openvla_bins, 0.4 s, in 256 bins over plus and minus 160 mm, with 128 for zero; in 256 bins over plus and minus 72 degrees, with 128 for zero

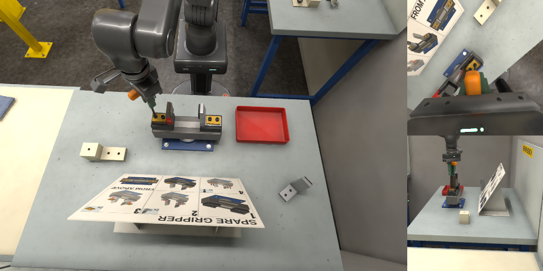R -160 -101 568, -2 39 92, -71 -65 26, 17. Camera 719, 2 -39 -92

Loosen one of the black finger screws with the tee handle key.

128 128 128 127 164 212 0
